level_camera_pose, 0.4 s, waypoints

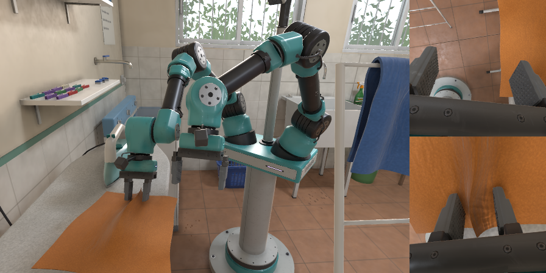R -181 407 591, -2 90 -44, -100 0 3, 39. L -4 282 475, -6 93 -38, -98 3 22, 94. Camera 1308, 1 35 94, 100 -3 0
R455602398498590456400500503039 L499571369494593462402503522094

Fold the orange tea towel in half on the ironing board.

R455603398498590457400499503020
